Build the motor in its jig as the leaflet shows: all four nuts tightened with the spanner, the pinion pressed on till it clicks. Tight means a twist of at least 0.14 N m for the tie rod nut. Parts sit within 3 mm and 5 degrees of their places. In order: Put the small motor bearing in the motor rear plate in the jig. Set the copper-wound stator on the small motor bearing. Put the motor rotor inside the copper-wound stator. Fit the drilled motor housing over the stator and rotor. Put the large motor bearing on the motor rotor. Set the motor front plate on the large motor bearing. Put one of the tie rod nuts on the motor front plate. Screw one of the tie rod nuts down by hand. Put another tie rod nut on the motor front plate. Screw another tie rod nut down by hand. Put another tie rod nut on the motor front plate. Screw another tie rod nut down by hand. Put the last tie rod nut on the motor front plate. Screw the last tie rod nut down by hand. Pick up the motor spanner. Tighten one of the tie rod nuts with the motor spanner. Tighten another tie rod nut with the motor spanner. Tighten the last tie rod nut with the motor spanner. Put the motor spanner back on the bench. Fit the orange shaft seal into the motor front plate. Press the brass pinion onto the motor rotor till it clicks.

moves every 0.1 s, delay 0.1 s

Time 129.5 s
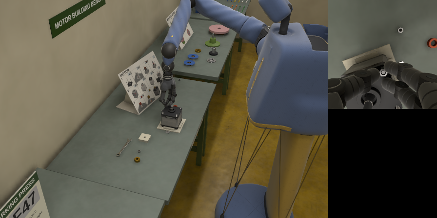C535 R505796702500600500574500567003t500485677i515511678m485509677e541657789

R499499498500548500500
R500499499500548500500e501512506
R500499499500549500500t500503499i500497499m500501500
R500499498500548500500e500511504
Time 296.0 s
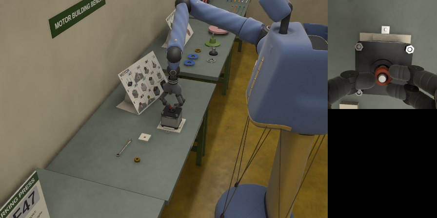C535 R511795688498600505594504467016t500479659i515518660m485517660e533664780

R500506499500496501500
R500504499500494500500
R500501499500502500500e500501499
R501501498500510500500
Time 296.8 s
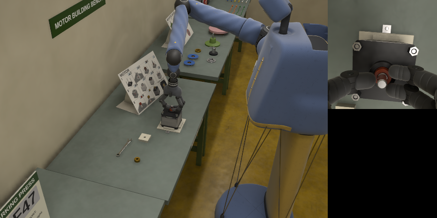C535 R511798688498600505596504471016t500479659i515518660m485517660e532666779

R501501499500504500500
hold
hold
R501498499t500504498i500497498m500497498
Rt500501499i500499499m500499499
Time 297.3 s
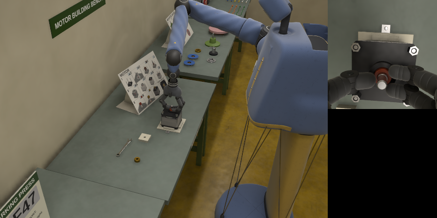C535 R511799688498600505595503467016t500479659i515518660m485517660e532667779

R501496499t500499500i500501500m500501500
R501494499t500498500i500502500m500502500
R501490499t500496500i500504500m500504500
R501485499t500496500i500506500m500508500
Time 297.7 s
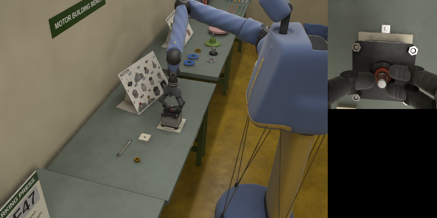C535 R511798688498600505595503467018t500478659i515519660m485517660e532666780

R501482499
R501483498m500504500e504489501
R501489498i500501500
hold
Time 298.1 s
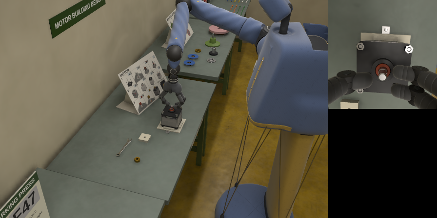C535 R512792688498600505594504467028t500474659i515525660m485524660e534662780

hold
hold
Rt500506500i500495500m500495500
hold
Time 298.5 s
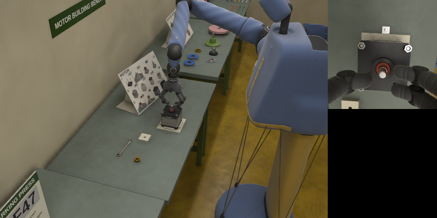C535 R511791688498600505594503467028t500474659i515525660m485524660e534661780

Ri500495500m500495500
Rt500503500i500495500m500495500
Rt500502500i500495500m500496500
Rt500503500m500497500
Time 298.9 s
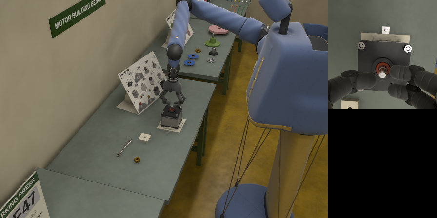C535 R512791688498600505594503467017t500480659i515519660m485519660e534661780

Rt500500499i500499499m500499499
Rt500502499i500498499m500497499
Rt500500499i500499500m500499500
Rt500502500i500498500m500498500
Rt500499501i500501501m500501501
Rt500501501
Rm500501500
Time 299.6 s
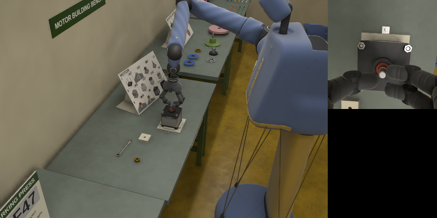C535 R512791688498600505594503467010t500482659i515515660m485515660e534661780

R500502499500501501500
R500509500499501501500
R500513500498500501500
R500512500
R500509500499500501500
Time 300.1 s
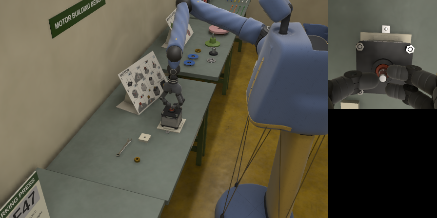C535 R511794688497600504594504467010t500483659i515516660m485515660e534664781

R500507499499500500500
R500504499499500500500
R500502499
R500501499
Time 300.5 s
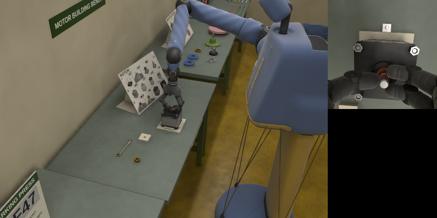C535 R511798689497600502594503467010t500483659i515516660m485515660e534667783

R501500498
hold
R502499498
R502499499
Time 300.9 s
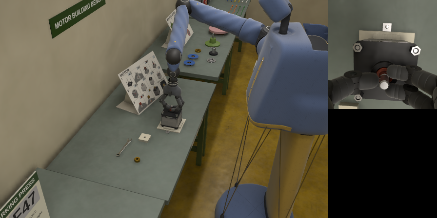C535 R511799688497600502594504467010t500483659i515516660m485515660e534668783

R502499500
hold
R501498500
R500498500
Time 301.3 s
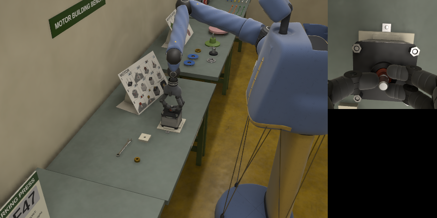C535 R511799689497600501594504467010t500483659i515516660m485515660e534668783

R499499499
hold
R501499498
R502499498
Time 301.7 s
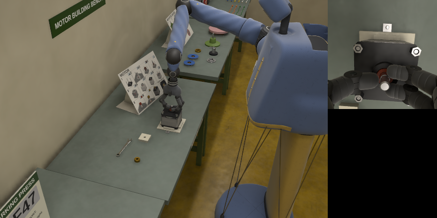C535 R511799689497600501594503467010t500483659i515516660m485515660e534668783

R502500498
R501500499
R501500499
R501497499
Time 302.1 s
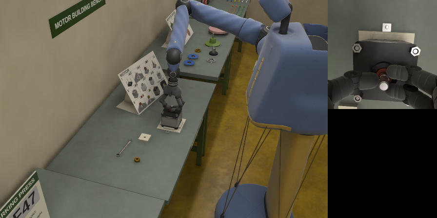C535 R511799689497600502594504467010t500483659i515515660m485515660e534668783

R501491499
R501488499e503492502
R501489499e503492502
R501489498
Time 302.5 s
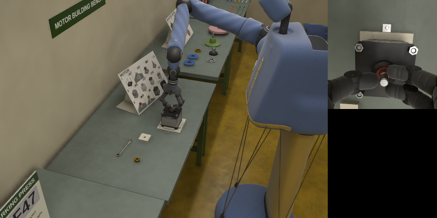C535 R511796689497600501594504467010t500483659i515516660m485515660e535666783

R501486499
R500487499
hold
R501498499
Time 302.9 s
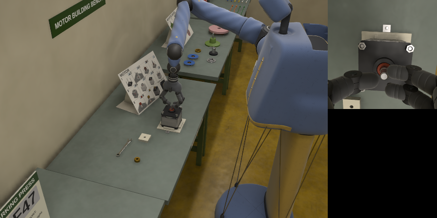C535 R511791689497600501594504467010t500483659i515516660m485515660e536662783

hold
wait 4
R501504498
R501509498
R501510499
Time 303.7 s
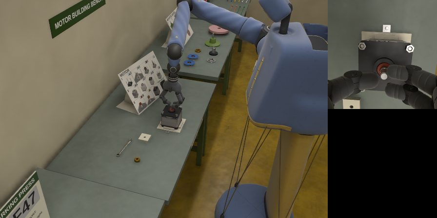C535 R511791689497600501594504467010t500483659i515516660m485515660e536663783

R501508499
R501507499
R501505499
R500503499
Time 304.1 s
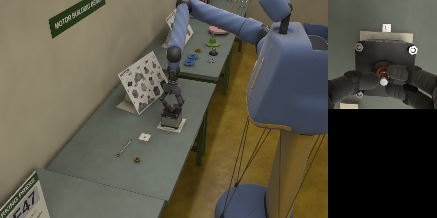C535 R511796689497600502594503467010t500483659i515516660m485515660e535666783

R500501499
R500500498
R501499498
R502499498
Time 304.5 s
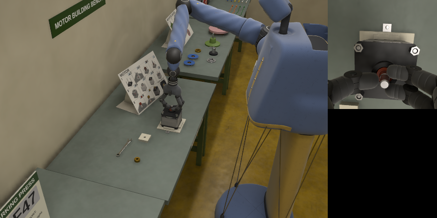C535 R511798689497600502594504467010t500483659i515516660m485515660e534667783

hold
R502499499
R502499500
hold
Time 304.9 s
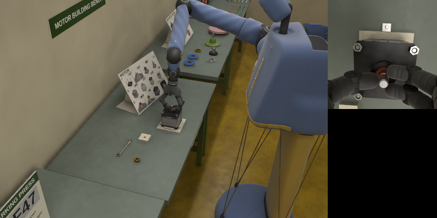C535 R511798688497600501594504467010t500483659i515516660m485515660e534667783

R500498500
hold
R500499499
R500500498
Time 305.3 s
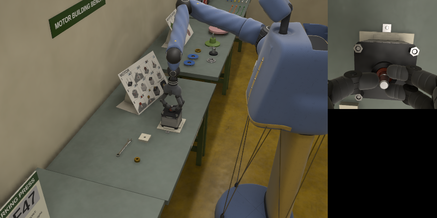C535 R511798689497600501594504467010t500483659i515516660m485515660e535667783

R501501498
R501501498
R501502499
R501501499
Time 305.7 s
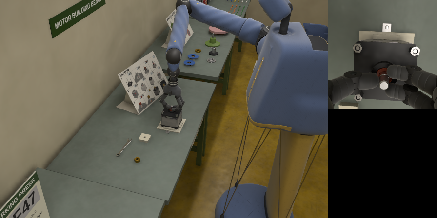C535 R511798689497600502594504467010t500483659i515516660m485515660e534668783

R501499499
R501492499e503493503
R501486499
R501487498
